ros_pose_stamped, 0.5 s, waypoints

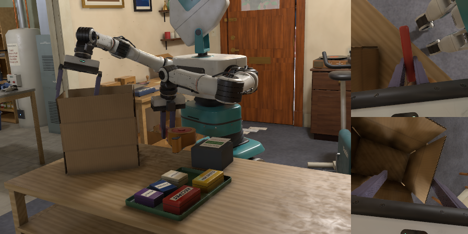R 639 -66 243, 34 17 -93, 91 -32 27, 125. L 326 71 73, -4 -20 -98, -96 29 -2, 22. Base. Camera 1144 1340 517, -55 -80 -24, -82 57 -6
right_pose: {position: {x: 0.6390, y: -0.0657, z: 0.2429}, orientation: {x: 0.791, y: 0.581, z: 0.189, w: 0.032}}
right_gripper: {position: 0.1252}
left_pose: {position: {x: 0.3258, y: 0.0712, z: 0.0725}, orientation: {x: 0.591, y: -0.800, z: 0.070, w: 0.075}}
left_gripper: {position: 0.0218}
base: {forward: 0.0000, left: 0.0000, turn_left: 0.000}

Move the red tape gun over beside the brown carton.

right_pose: {position: {x: 0.6388, y: -0.0656, z: 0.2430}, orientation: {x: 0.791, y: 0.581, z: 0.190, w: 0.032}}
left_pose: {position: {x: 0.3181, y: 0.0470, z: 0.0184}, orientation: {x: 0.607, y: -0.786, z: 0.071, w: 0.090}}
left_gripper: {position: 0.0000}
base: {forward: -0.0002, left: 0.0000, turn_left: 0.000}
